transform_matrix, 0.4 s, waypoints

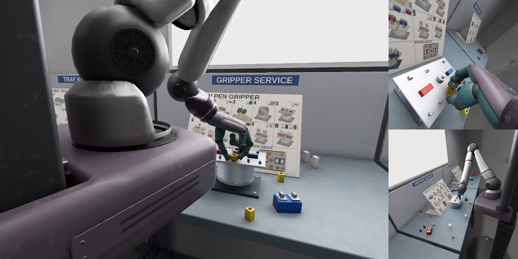R 394 -4 111, 10 -11 -99, 64 -76 15, 19, tips 14 28 124, 24 61 125, 7 62 124, -10 43 56, -22 42 51. Base. Camera -107 -240 311, 78 58 -23, 60 -80 1
matrix: 0.765 0.636 0.104 0.394 0.644 -0.757 -0.109 -0.004 0.010 0.151 -0.989 0.111; gripper: 0.019; thumb: 0.014 0.028 0.124; index: 0.024 0.061 0.125; middle: 0.007 0.062 0.124; ring: -0.010 0.043 0.056; little: -0.022 0.042 0.051
base: 0.000 0.000 0.000

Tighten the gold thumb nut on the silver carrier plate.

matrix: 0.979 -0.202 -0.034 0.394 -0.204 -0.967 -0.149 -0.003 -0.002 0.153 -0.988 0.111; gripper: 0.004; thumb: 0.017 0.040 0.121; index: 0.023 0.056 0.123; middle: 0.006 0.059 0.122; little: -0.021 0.042 0.051
